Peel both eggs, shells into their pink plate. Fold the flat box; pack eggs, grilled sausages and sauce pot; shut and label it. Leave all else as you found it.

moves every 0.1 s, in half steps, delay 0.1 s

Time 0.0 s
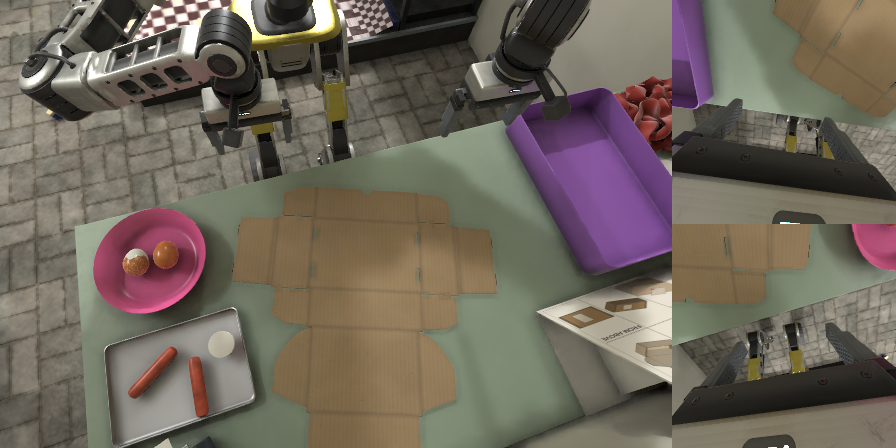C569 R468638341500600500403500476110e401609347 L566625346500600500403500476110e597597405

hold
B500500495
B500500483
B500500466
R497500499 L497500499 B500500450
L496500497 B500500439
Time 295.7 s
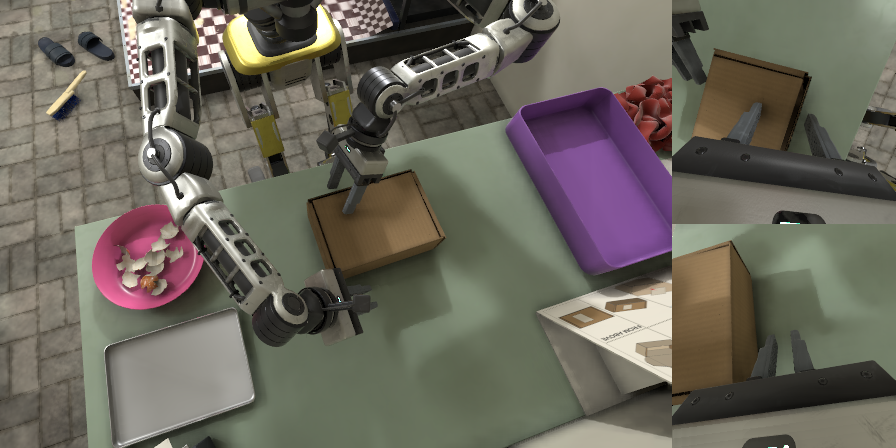C569 R523662277566571524534500406020e443620321 L508654323475587458459530586061e584606382

L500514500
L500508500
L500508500
hold
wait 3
R501502497
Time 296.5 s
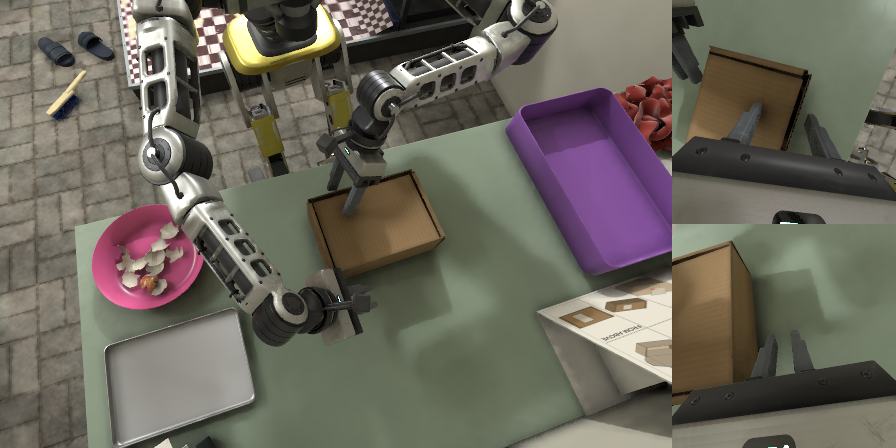C569 R523662277566571524534500406020e443620321 L508656323475587457459531586061e584607382

hold
hold
hold
R474470487500500500506 L507470501504498503500
R450442475 L518438499506496503500
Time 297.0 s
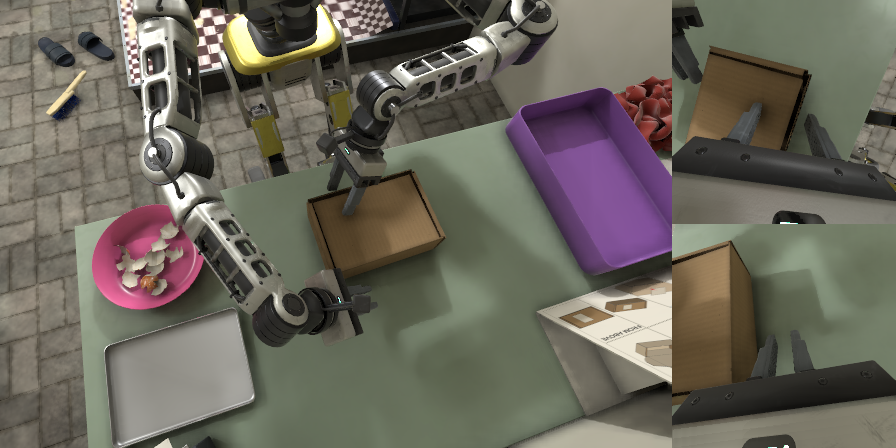C569 R521660276566571524534500406020e442619321 L508655323475587458458529586061e584606382

R434426467497500499500 L545434496509492504500
R435430469494502501500 L573458496515486507500
R428446460481506503500 L590474494516482509500
R421464452467510507500 L589478492516482509500
R415474444456512508500 L588480491518482508500
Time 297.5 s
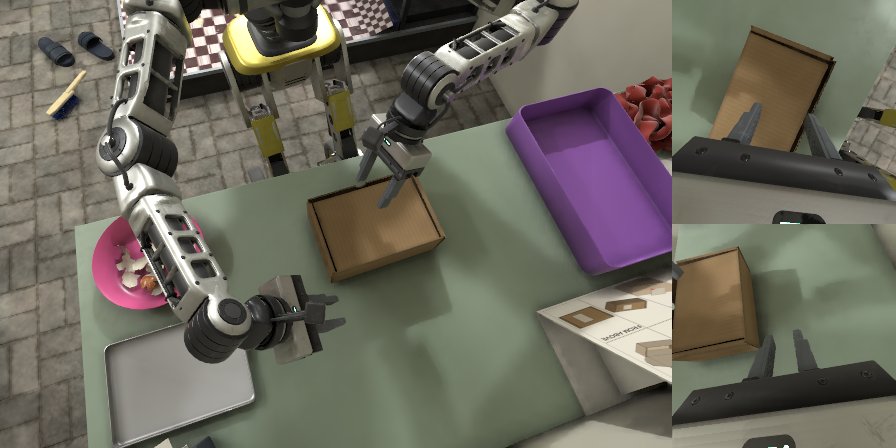C569 R502644266565575511530488405026e427612320 L526643321474590466446516583061e592602390

R416476441452512508500e410488515 L589480492518482508500
R414476442451514506500e410488519 L590478494518482508500
R415474444451514506500e418488522 L586480494516484509500
R414476442452514508500 L554488495510490506500
R414476442452514508500
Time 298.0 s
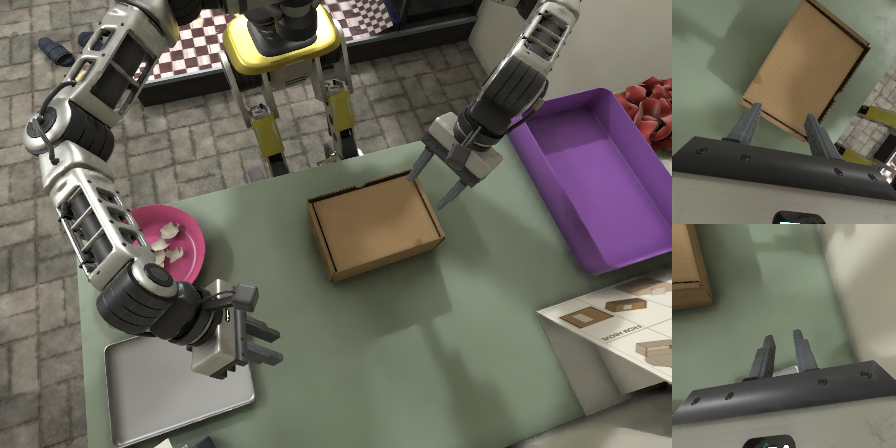C569 R482638252559576473522453415026e409610323 L547638319471592475435500576061e596601395

R409484442454512507500
R409494442458512507500
R410506444463512507500
R414510447463512507500
R412512448462510505500 L500500500
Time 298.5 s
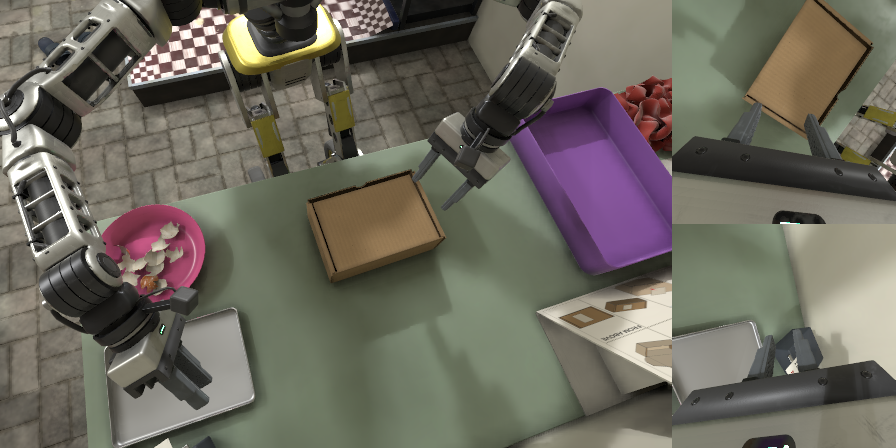C569 R458636237549563440518425437026e394611331 L548638319471592475434500575061e596601396

R410512449462510505500
R408512448463512507500e475506521
R414510451466510505500
R445506471479506503500
hold
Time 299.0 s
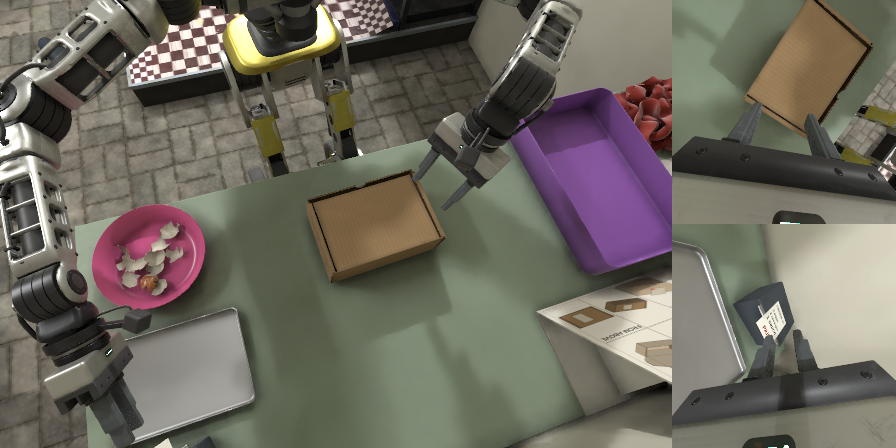C569 R435639224540542419517409462026e387614337 L548638319471592475434500575061e596601396

R499498498
R502500499
hold
R503504501498500501500
R502516499491500496500
